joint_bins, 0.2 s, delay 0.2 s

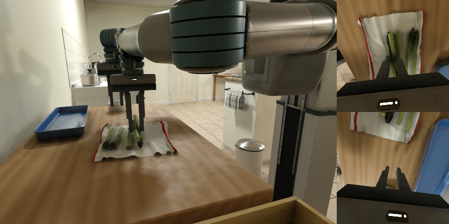R joints 88 24 -85 85 -92 95 -40, 670 -105 71, 0 -1 -100, 98 19 0, 28. L joints 83 33 -83 106 85 -95 -9, 579 132 36, 0 0 -100, 99 14 0, 23. Torso joints 681. Base. Camera 539 742 235, -10 -96 -24, -99 11 -2

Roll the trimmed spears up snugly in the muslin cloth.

128 128 128 128 128 128 128 56 127 128 128 127 127 129 128 43 128 128 128 128
